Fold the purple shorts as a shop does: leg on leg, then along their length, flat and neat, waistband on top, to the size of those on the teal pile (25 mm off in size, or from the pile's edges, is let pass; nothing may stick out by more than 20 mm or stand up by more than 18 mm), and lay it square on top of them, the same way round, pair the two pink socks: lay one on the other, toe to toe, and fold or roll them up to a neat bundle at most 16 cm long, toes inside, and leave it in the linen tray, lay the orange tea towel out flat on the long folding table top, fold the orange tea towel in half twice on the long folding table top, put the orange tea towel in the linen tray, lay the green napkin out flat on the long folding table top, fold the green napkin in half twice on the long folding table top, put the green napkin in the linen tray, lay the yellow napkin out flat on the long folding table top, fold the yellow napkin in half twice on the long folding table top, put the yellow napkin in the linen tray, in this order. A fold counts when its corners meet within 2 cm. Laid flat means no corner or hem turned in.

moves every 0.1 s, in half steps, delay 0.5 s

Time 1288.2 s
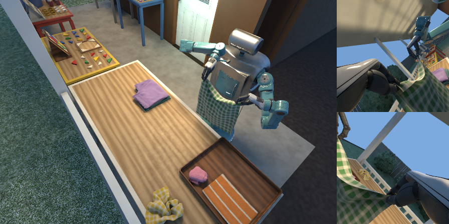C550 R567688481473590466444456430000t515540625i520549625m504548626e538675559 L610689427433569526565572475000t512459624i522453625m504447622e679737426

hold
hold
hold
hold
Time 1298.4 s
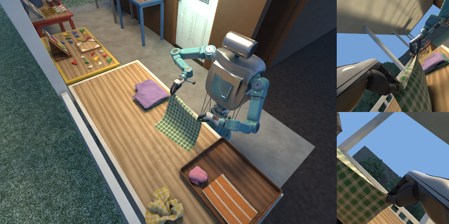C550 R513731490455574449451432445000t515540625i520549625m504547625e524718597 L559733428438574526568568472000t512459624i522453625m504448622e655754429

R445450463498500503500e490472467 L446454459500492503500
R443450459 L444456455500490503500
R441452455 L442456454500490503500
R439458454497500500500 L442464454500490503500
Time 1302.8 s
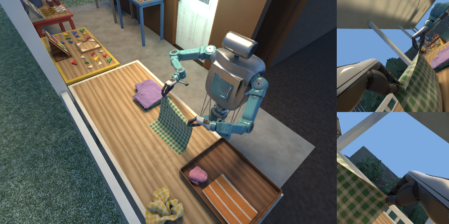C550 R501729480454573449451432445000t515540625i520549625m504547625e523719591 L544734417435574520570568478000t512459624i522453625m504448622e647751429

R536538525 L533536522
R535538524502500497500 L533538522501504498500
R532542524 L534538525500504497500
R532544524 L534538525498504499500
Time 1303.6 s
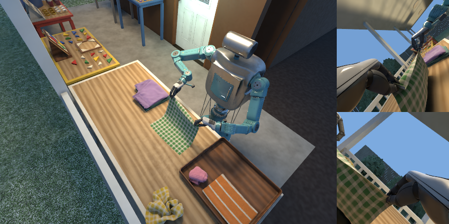C550 R517746492456575451450434444000t515540625i520549625m504547625e528726600 L559749428439576523571566475000t512459624i522453625m504448622e663760436

R532544524501500498500 L529542522
R532544521 L527542520498504499500
R531546518 L527544520500504500500
R531548518 L526544519501504498500
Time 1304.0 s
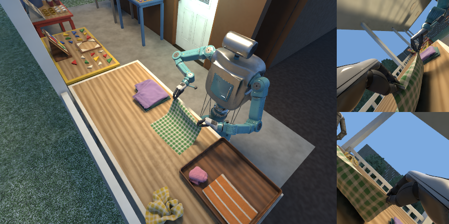C550 R524755497456576452450435443000t515540625i520549625m504547625e531731604 L565757433440576524571565473000t512459624i522453625m504448622e671763441

R530548520 L526544519501504498500
R527546520e515514506 L526542519500506500500
R520538517 L521534516
R513528512 L513524510
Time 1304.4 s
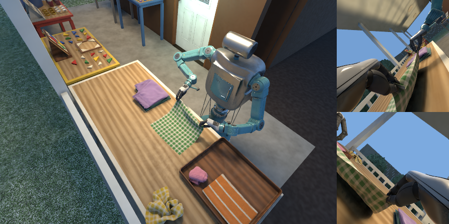C550 R531764502457577452449436443000t515540625i520549625m504547625e535735607 L572765438441577525571564470000t512459624i522453625m504448622e677765446

L505512504
R502504501 L502504501
hold
hold
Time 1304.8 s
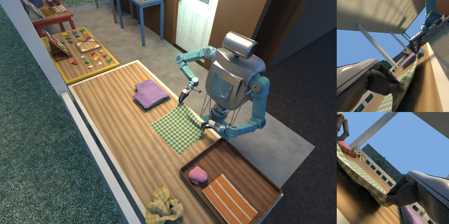C550 R537774506457577452449436443000t515540625i520549625m504547625e539738608 L577774442442577528570564468000t512459624i522453625m504448622e682766451

hold
hold
R505504504 L503504502
R510510507 L508510503500502500500
R513514512 L511516506
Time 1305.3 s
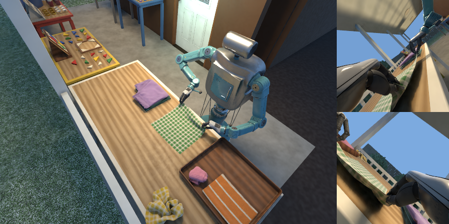C550 R538777507457577452449436443000t515540625i520549625m504547625e539739609 L578777443442577528570564468000t512459624i522453625m504448622e683766451

R515518514 L512520507500502500500
R516520515 L514522508499502502500
R518522513 L516520509499504502500
R516524512 L514520511500506500500
R516524512 L514520511500506500500
R512520511 L511518508500506500500
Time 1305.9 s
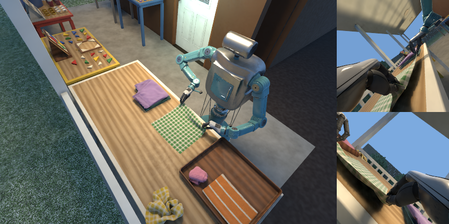C550 R540779509457577452449436443000t515540625i520549625m504547625e541740610 L580779443443577528569564467000t512459624i522453625m504448622e685766453

R508514509 L508514506
L504508505
R502502501 L502504501500502500500
hold
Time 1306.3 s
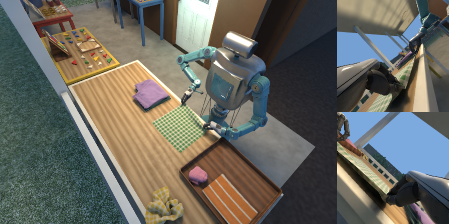C550 R543784512457577452449436443000t515540625i520549625m504547625e543742611 L583783445443577530568564464000t512459624i522453625m504448622e686766455

hold
L500500500
Rt502516494i500491497m500497498 L499498502t504505500i499486502m500494504
R500498500t501505497i500502500m500505499 L499496502t505512500i499480500m500487504
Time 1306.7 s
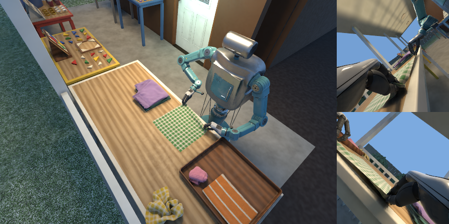C550 R545786513457577452449436443000t515540625i520549625m504547625e544743612 L584786447444576531567564463000t512459624i522453625m504448622e687767456

R500496500t500493499i500510500m500513500 L497494500t506520499i498473498m500479503
R497494500t500489499i500516500m500514500 L496492502t502515499i499482498m500487500
Rt500487500i500517500m500514501 L495490504t499507500i500494500m500495499
R500496500t500492500i500510499m500508500 L495488504t498501501i501502502
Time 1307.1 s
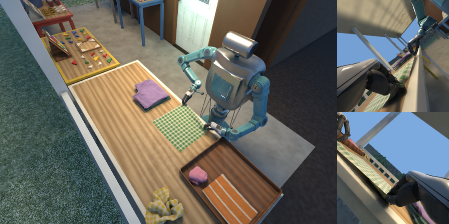C550 R545786513457577452449436443000t515540625i521549625m504547625e544743612 L584786447444576531567564463000t512459624i522451625m504447623e687767455

Rt500498500i500503500m500503500 L496488502m500501500
R500496500 L498492503t499499500m500501500
R500498500 L499496502i500502500
Ri500499500
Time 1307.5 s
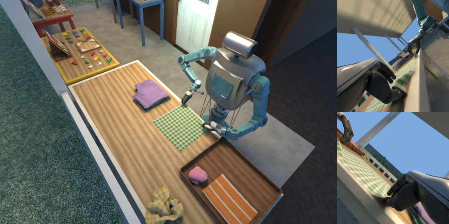C550 R544785513457577452449436443017t515530624i521563625m504562625e544742612 L583784447444577531567564462034t517477624i520427624m504429625e686766455

hold
hold
hold
hold
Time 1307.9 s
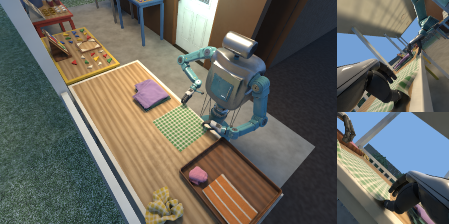C550 R545784513457577452449436443022t515528624i521565625m504565625e544742612 L583782448444577531567564463030t515476624i521431626m504430625e686766455

R501500506 L506498502
R500502510 L514498505
R500502517 L522498507
R499502522 L527498508e522498517
R498500523 L530496507
R498500523499500502500 L531498506
R498498523 L529498504
R496496525 L529498502
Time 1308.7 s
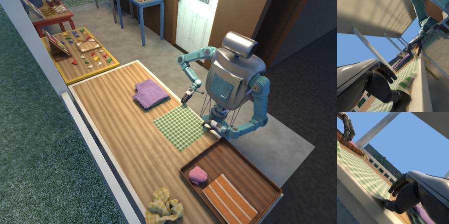C550 R545785514457577452449436443022t515528624i521565625m504565625e544741613 L585782448444577531567564462030t515476624i521431626m504430625e689766455

R496496525 L529496502
R498496523e495480514 L530496500
R498496519 L526496499
R498496513 L518498499
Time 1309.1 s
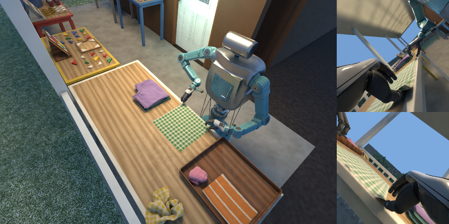C550 R544785519457576452449435443022t515528624i521565625m504565625e544738617 L591781450444576531567564463030t515476624i521431626m504430625e694765458

L510500500
L503500500
R500500500
hold
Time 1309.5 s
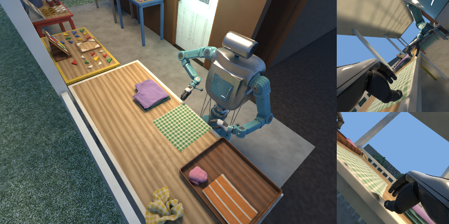C550 R544784524457576452449435443022t515528624i521565625m504565625e544734621 L597781450444577531567564463030t515476624i521431626m504430625e699763460

hold
hold
B499500500
B490500500
B475499500
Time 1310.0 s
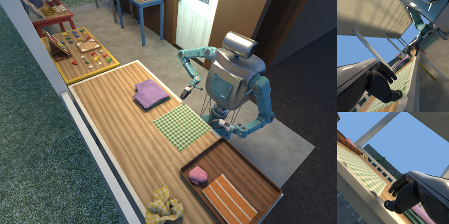C550 R543783526457576452449435443022t515528624i521565625m504565625e544733621 L599780450444577531567564463030t515476624i521431626m504430625e700763460

B460499500
B454499499
B457499499
B469499500
B485499500
hold
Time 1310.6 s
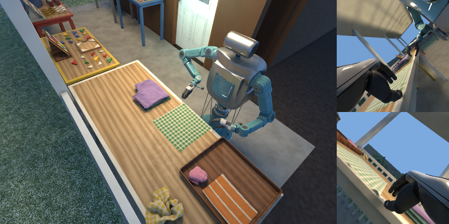C550 R551783531457576452449435443022t515528624i521565625m504565625e551733627 L606781455444577531567564463030t515476624i521431626m504430625e707763466

hold
hold
hold
hold
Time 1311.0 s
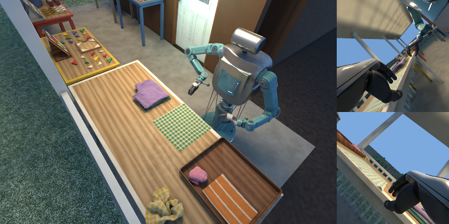C550 R562783541456576452450435443022t515528624i521565625m504565625e563733636 L618780465444576531566564462030t515476624i521431626m504430625e718763475

hold
R500496500e510500507 L500496500
R500482500e529494522 L500482500e501484498
R502464501e546484532 L500464500e502466497
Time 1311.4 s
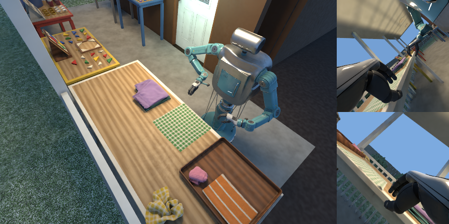C550 R561783540456576452449435443022t515528624i521565625m504565625e562733636 L617780464444576531567564462030t515476624i521431626m504430625e718763475

R502454501e553476533 L502452501e504456495
R500452500e553474530 L502452501e502456497
R500460500e554480525 L500460500e501458498
R500472500e559490522 L498474499e499466502
